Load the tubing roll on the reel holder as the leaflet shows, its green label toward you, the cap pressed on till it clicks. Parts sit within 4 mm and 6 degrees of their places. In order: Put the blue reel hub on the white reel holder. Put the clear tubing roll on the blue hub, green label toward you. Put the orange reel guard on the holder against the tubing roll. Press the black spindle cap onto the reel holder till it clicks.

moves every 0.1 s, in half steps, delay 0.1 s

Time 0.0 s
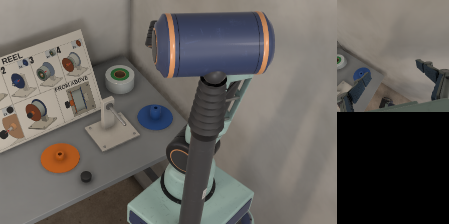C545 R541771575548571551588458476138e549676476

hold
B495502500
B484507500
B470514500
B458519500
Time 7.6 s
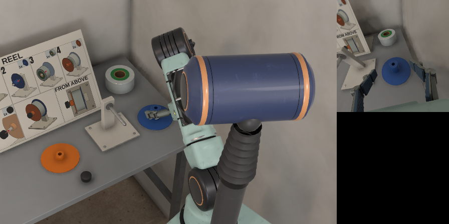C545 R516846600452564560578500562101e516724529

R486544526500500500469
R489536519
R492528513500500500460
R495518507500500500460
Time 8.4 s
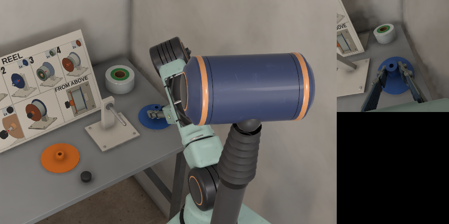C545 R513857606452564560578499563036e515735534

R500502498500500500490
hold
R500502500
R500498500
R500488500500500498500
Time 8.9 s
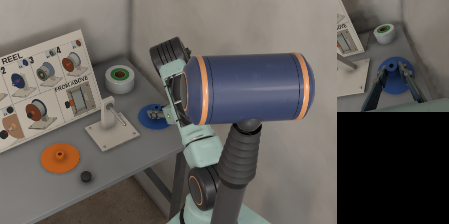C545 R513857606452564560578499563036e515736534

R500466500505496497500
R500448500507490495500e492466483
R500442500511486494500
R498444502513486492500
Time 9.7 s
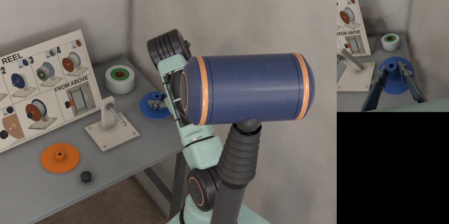C545 R512842606450562561570488570036e514725529

hold
hold
R500498498502498498500
R499496494505494497500
R498492488511488494500
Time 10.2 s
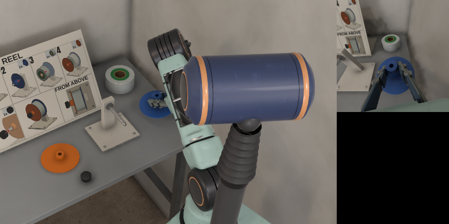C545 R513841606450562561570487571036e514725528

R497490479518482489500
R496486475520476487500
R494484473522474485500
R496484473522474485500
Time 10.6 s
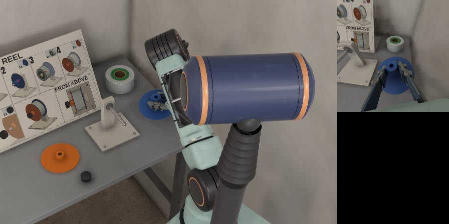C545 R512839602447559561558473577036e512725528

R498484471522474485500
R496484471522472485500e486504496
R496486471522474485500e486508498
R496486471522474485500e490506499
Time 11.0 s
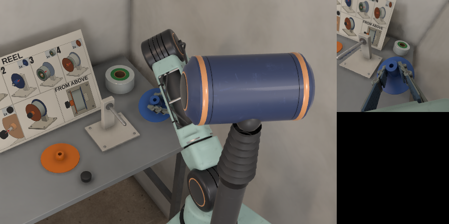C545 R511835596442555560538454580036e509725526

R498486471522474485500e490504497
R498486471523472483500
R498486471522472485500
R498484471522474485500
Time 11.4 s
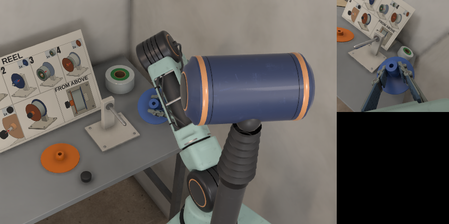C545 R510833590437553557515437576036e507726526

R496486471522474485500
R496486471522474485500
R496488471522472485500
R496486471522472485500e484506496
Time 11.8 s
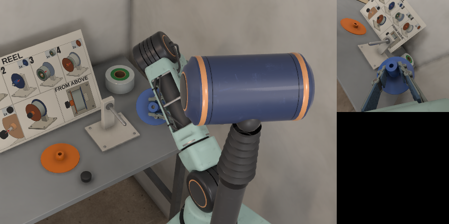C545 R510829583432551553493424565036e505726525

R496486471522474485500
R496488471522474485500
R496488471522474485500
R494488471522474485500
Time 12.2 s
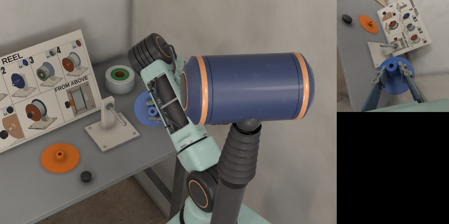C545 R509826577429551548471417547036e502726523

R494488471522474485500
R492488471522472485500e479504489
R492488471522474485500e478506487
R490490470522474485500
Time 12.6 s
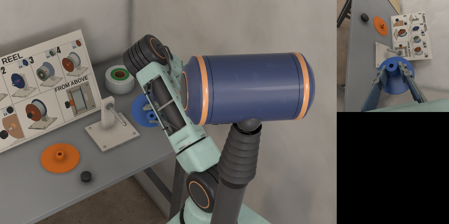C545 R507824570426553542454415525036e498726521

R490490470522474485500
R488492472522472485500e496482487
R486494474522474485500e502472484
R484496473522474485500
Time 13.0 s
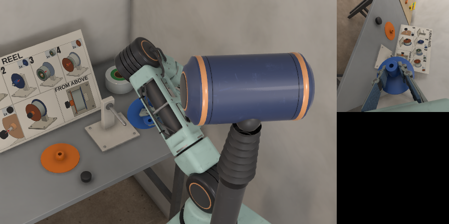C545 R505822564425555536441419500036e495725518

R480498475523474483500
R479500479523474483500
R476502482522474485500
R477506489520476487500
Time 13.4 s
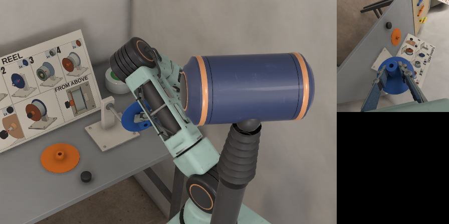C545 R501821558425559531434430474036e491722512

R479508493518478489500
R485504494511486492500
R492502497507494495500
Re490506497
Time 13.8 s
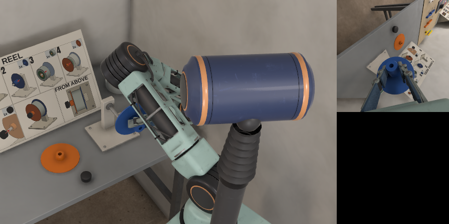C545 R496823556426562527433440455036e486723509

R500500500500498500500
R500500500
R500500500
hold
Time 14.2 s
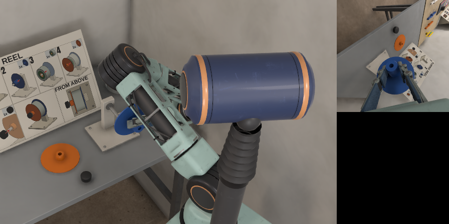C545 R496823556426562527434441454036e485724508

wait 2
R500504500
R498512502
R495526505
R493540505
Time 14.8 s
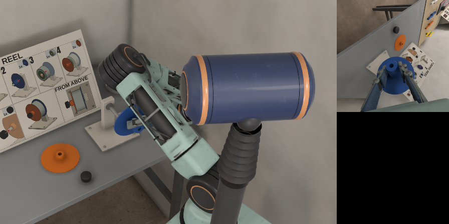C545 R496824556426562527434441454036e485725509

R491546507
R489544508
R488530512
R488516514
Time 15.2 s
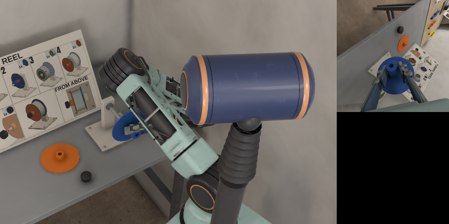C545 R494833558426562527434441454036e485732513

R490506515e492510497
R489502517
R487500516
R490498515
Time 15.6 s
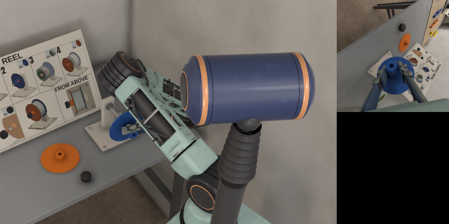C545 R491835562426562527434441454036e484734513

R493498509
R497498506
hold
hold
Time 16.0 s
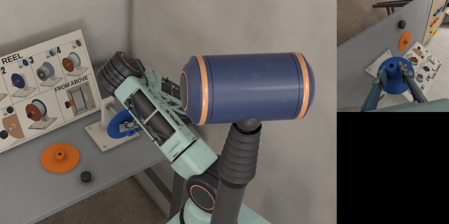C545 R489835564426562527434441454036e484734512

R497500506
R492500511
R482500526
R472498540
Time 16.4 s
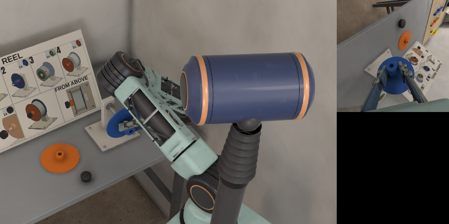C545 R489835565426562527434441454036e484734512

R464500549
R464500553e494510499
R466498550502502500500
R471498542
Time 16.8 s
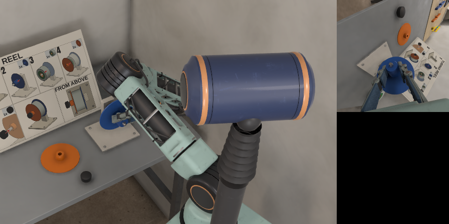C545 R481836575426562526434441454036e483735513

R479500531
R487500520
R494498511
R497498508
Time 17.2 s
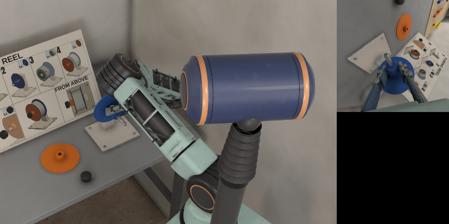C545 R476836582426562527434441454036e483736513

hold
hold
R497500506500500500526
R497500504
hold
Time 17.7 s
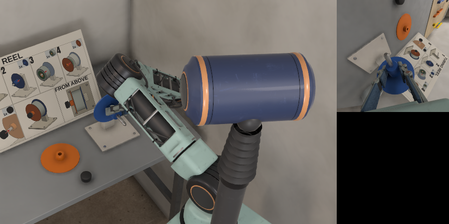C545 R476835583426562527434441453039e483736513

R503498496
R507496495
R513490492500502502500
R526480486495506503500
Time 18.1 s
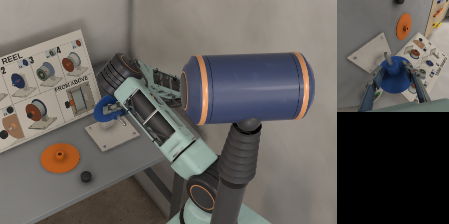C545 R477835582426562527434441454062e483735513

R537468483491510505500e512478500
R534460491486514510500
R526460500482520515500
R523460509477524517500
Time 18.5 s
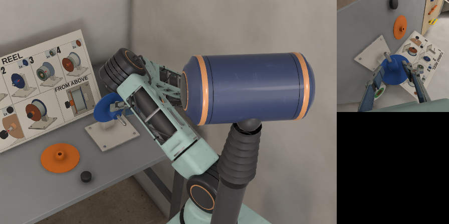C545 R483829579426560529433436462062e486730513

R518462513475524517500
R515462518477524517500
R513464524477524517500
R512468530477524517500
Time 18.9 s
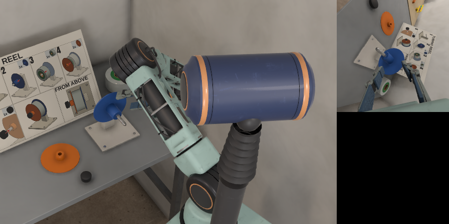C545 R488820582424556533438423487062e492723514

R507472533477524517500e517488507
R504476539477524517500
R502480543477524517500
R500486542477526517500
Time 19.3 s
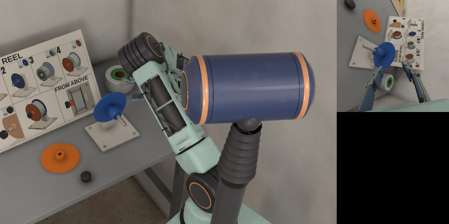C545 R490814589423552537448415512062e497720516

R495490544478526515506
R493494545480524515500
R493498545479524517509
R491504545477526517500
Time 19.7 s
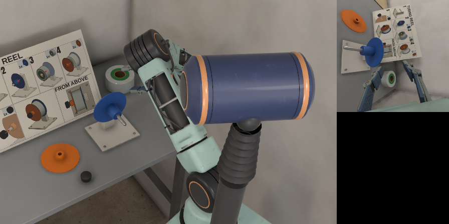C545 R489811599424549543464414535068e500719518

R489506545477526517510e501512508
R489508545478526515500
R488512543478526515515
R488512543479526517500
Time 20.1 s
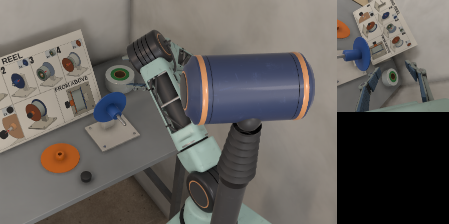C545 R487813609426547548483418555083e502721520

R489516543479526517515
R489518543478526515500
R488520541478524515515
R488520539477524517500
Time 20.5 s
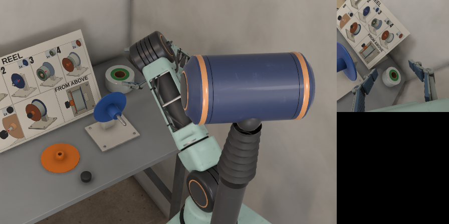C545 R484816619430547554505428569104e503724523

R490522539477526517515
R490524537478526515500
R490526537478526515515
R493528535477526517500
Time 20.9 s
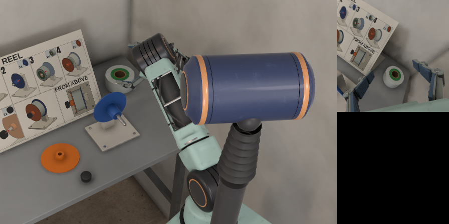C545 R482821627434548558527443578124e505728526

R493530533479526517509e500526512
R493532533480526515500e498528512
R494536529478524515500e502526512
R498536528478524515500
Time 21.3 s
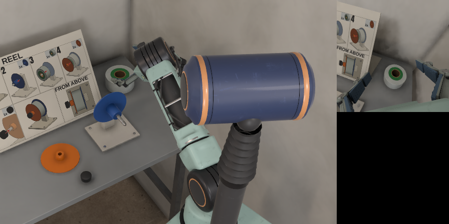C545 R480828635439550562549462578138e505733529

R498538526478524515500
R501538522477526517500
R505540519477526517500
R506538515480524515500
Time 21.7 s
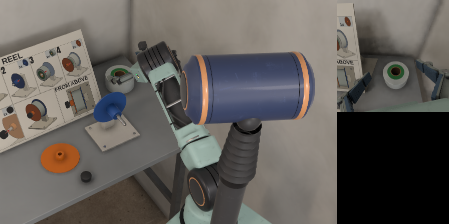C545 R480836641445554563566482573138e508739532

R506534511484520512500
R503522507489512508500
R504512503493506503500
R502506500
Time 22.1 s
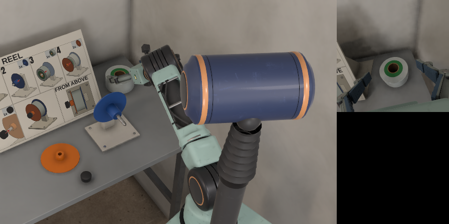C545 R481843643448557564577498564138e510743534

R498502500500502500500
hold
hold
hold
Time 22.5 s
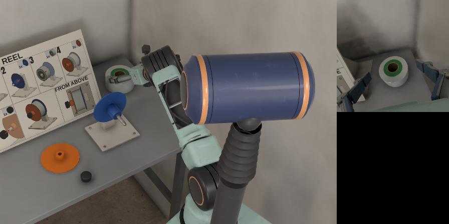C545 R481844643449557564578499562138e510744534

R500504502
R495512505
R488530512
R481542517
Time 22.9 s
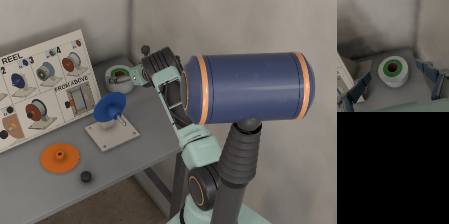C545 R480845644449557564578499562138e510745535

R481548519498500502500
R481546517e499558506
R488538514
R490530511502500500460
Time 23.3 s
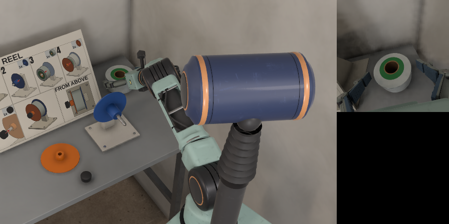C545 R476856648448558563578501563138e511757537

R495518507502500500460
R498510502500500500460
R498502502500500500460
R500502500500500500460
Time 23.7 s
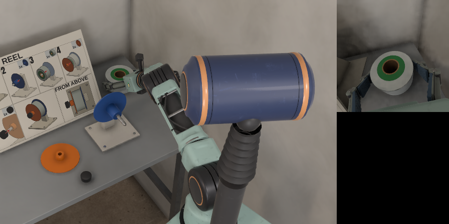C545 R475859650448557564578500563111e511762538

R502502500500500500490
R502500500500500500490
R500496500500500500490
R500488500500500498500
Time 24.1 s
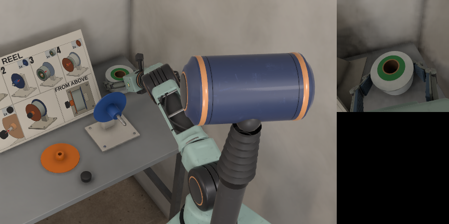C545 R475859650448557564578500563109e511763538

R500466500505496497500
R498442502509490495500
R500434500511486494500
R500440500513486492500
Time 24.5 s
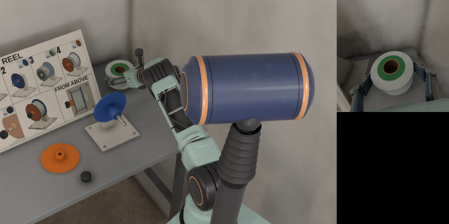C545 R475851650447556564575495566109e511757537

R500458500511488494500
R498478500
R500492500502498498500
hold
